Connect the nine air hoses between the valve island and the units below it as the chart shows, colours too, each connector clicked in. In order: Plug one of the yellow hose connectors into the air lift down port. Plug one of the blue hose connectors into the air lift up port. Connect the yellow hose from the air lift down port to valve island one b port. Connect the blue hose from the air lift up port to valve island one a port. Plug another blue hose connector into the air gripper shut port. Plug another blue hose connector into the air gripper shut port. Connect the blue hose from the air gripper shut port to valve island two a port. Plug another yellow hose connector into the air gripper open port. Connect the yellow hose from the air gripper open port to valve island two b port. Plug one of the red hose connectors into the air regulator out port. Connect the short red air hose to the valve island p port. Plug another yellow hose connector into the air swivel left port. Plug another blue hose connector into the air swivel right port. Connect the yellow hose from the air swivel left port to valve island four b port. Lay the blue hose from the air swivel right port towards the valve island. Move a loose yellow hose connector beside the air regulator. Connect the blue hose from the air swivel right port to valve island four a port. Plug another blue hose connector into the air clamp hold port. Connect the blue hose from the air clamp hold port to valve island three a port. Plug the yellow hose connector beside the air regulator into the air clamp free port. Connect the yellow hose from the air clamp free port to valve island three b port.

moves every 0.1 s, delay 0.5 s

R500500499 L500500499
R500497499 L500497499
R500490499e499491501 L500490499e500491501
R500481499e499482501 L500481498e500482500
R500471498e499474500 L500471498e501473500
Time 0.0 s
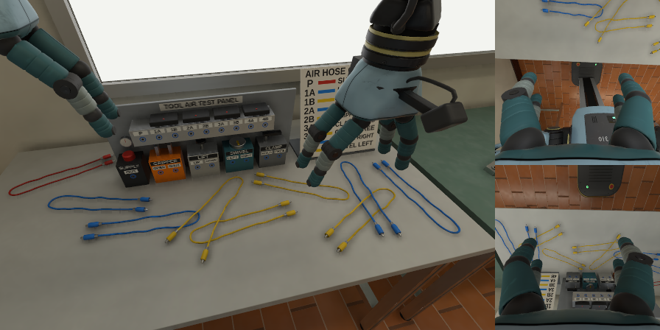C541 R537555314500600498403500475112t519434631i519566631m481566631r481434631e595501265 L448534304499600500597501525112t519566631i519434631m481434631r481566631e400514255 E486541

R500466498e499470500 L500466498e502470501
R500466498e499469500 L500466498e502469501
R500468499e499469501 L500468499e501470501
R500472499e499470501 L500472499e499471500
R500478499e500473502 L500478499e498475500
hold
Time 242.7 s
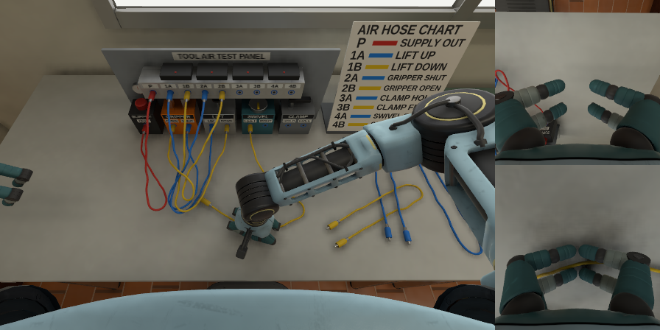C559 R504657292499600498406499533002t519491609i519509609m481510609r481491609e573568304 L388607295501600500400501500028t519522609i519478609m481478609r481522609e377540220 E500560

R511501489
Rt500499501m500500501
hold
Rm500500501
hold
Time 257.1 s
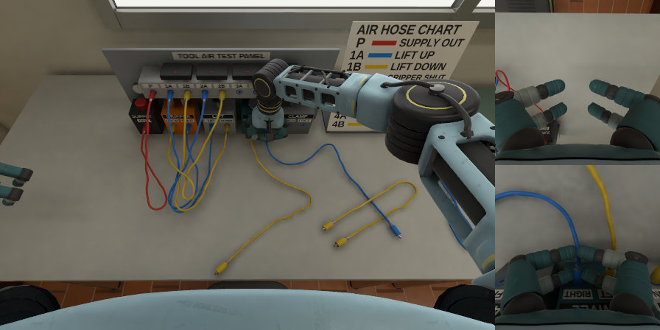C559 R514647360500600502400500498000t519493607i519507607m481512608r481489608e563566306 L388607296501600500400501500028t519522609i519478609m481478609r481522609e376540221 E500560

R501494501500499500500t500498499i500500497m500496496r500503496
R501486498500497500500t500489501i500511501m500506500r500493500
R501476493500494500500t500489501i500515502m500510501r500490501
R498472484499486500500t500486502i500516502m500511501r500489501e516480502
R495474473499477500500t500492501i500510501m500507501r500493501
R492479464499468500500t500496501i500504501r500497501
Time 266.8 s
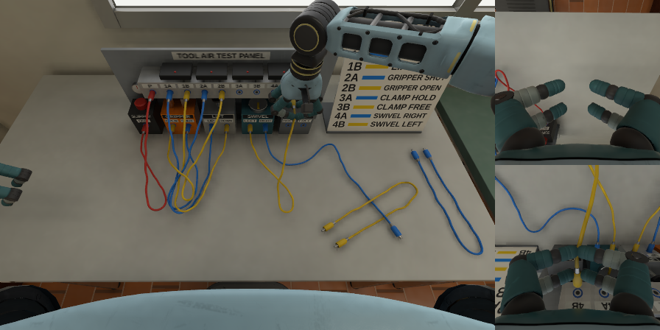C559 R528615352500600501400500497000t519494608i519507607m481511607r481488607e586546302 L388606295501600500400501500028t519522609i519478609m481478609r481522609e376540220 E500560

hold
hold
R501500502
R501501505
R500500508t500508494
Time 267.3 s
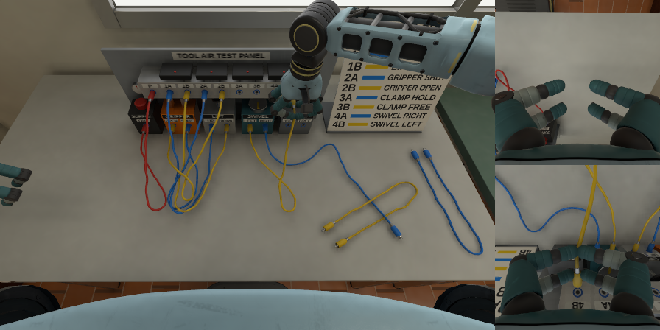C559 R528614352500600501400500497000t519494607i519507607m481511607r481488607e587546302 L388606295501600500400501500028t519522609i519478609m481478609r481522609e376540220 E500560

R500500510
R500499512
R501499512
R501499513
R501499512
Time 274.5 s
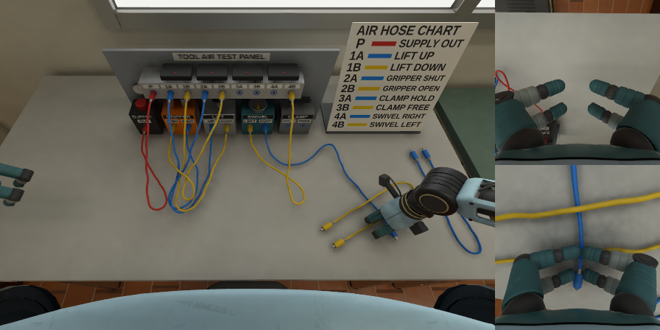C559 R589657299499600504592499540000t519496608i519512605m481514607r481489607e628556250 L387607296501600500400501500028t519522609i519478609m481478609r481522609e376540221 E500560

R500470498i500495499m500494497r500506497
R501473499t500505496i500494497m500492495r500508495
R501482499t500506495i500492496m500490494r500510494
Rt500507494i500491494m500488492r500512492
Ri500492495m500489493r500511492
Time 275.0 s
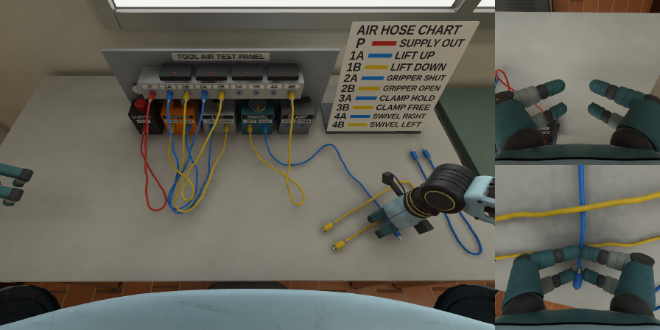C559 R589653298498600504592500540000t519496608i519510605m481513607r481489607e628555247 L387607296501600500400501500028t519522609i519478609m481478609r481522609e376540221 E500560

Rt500504497i500496499m500494497r500506496
hold
hold
Rm500493496r500507496
R499500499i500495498
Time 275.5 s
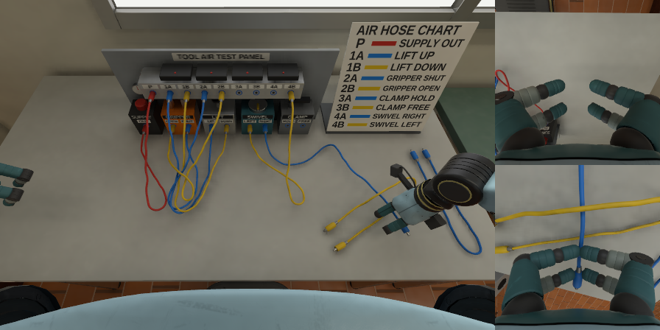C559 R589645298498600504592500540000t519496609i519510606m481513608r481489608e628553241 L387607296501600500400501500028t519522609i519478609m481478609r481522609e376540221 E500560

R488504494
R476510487499499499500
R465514481498498499500
R459516478498497499500
R457512482499496500500
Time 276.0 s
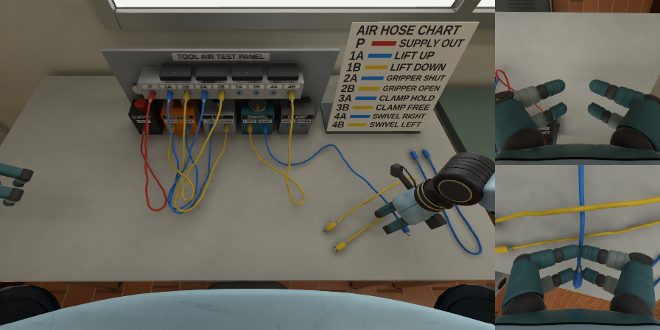C559 R589645298498600504592500540000t519496609i519510607m481513609r481489608e628553241 L387607296501600500400501500028t519522609i519478609m481478609r481522609e376540221 E500560

R454508487499494500500
R445503492500490500500
R434501494500486500500e478514564
R424499496500483501500e467517574
R419498497500482501500e456518578
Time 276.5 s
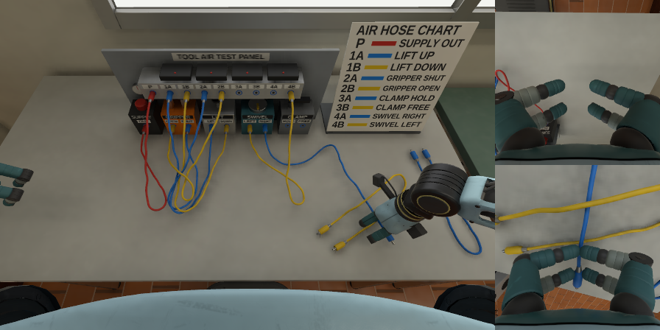C559 R579649293500600502591500542000t519496609i519510607m481513609r481489609e628555247 L387607296501600500400501500028t519522609i519478609m481478609r481522609e376540221 E500560

R421497496500483501500t500505496i500495497m500492495r500508495e448519572
R425497495500484501500t500506495i500493496m500491494r500509494e444519563
R436497495500486501500t500507494i500492494m500489492r500511492e448516549
R449497496500488501500t500508493i500490493m500488491r500512491e457512536
R466498497500492501500t500509492i500489492m500487490r500513489
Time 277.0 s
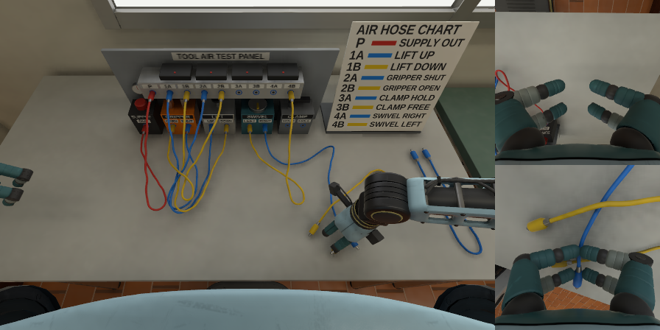C559 R555650291500600502584499555000t519496609i519510607m481513609r481489609e622559267 L387607296501600500400501500028t519522609i519478609m481478609r481522609e376540221 E500560

Ri500488492m500486490r500514489
Rt500507495i500492495m500489493r500511493
Rt500504497i500495498m500493496r500507496
hold
hold
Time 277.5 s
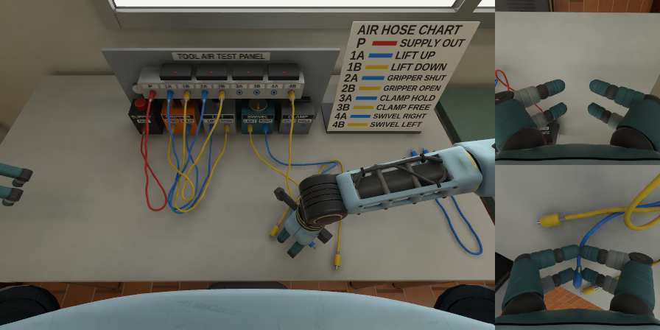C559 R530649289500600501571499570000t519496609i519510607m481513608r481489608e603566290 L388607295501600500400501500028t519522609i519478609m481478609r481522609e376540221 E500560

R498482502500491500500t500505496
R496463505500481500500
R494440509500470500500
R493426511500463500500t500506495i500493496m500491494r500509494e502456507
R494424515500459500500i500492495m500490493r500511493e502455505
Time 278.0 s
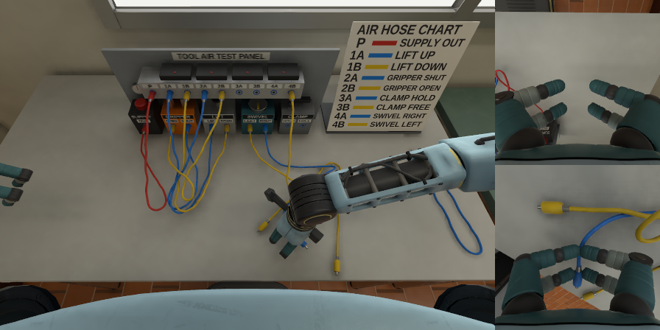C559 R527649289499600501570500572000t519496609i519510607m481513609r481489609e598567293 L387607295501600500400501500028t519522609i519478609m481478609r481522609e376540221 E500560

R494431520500458500500t500507494i500490494m500488492r500512491e499458504 Le500500500
R494449529500457499500t500508493i500489493m500487491r500513490e497468504
R494465538500456499500t500509492i500488491m500486489r500514488
R495476545500455499500t500510491i500487490m500485488r500515487
R496482549500454499500
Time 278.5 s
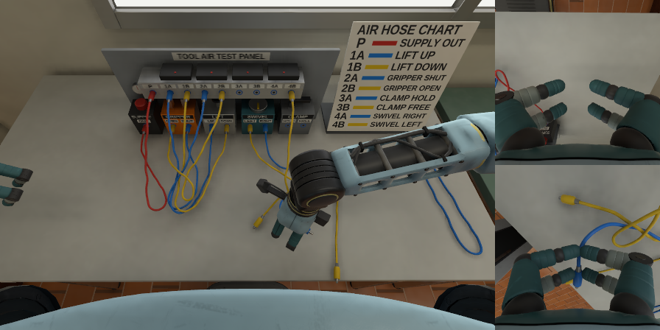C559 R524632292498600501546500589000t519497609i519510607m481513609r481489609e599559295 L387607295501600500400501500028t519522609i519478609m481478609r481522609e376540221 E500560

R496485551500454499500r500515488
R496487552500454500500
R495489553501455500500
R495490553501455500500e483495509
R495490553501455500500
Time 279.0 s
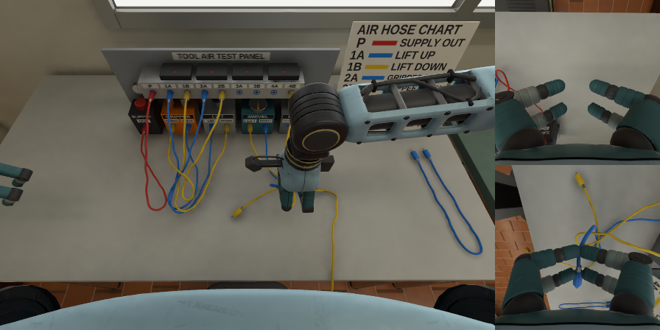C559 R522615305499600500490500599000t519497609i519510607m481512609r481490608e598547296 L388607296501600500400501500028t519522609i519478609m481478609r481522609e376540221 E500560

R496489553502455500500
R496491552502454500500
R496495550502454500500
R497501544502455500500
R497508537502458500500
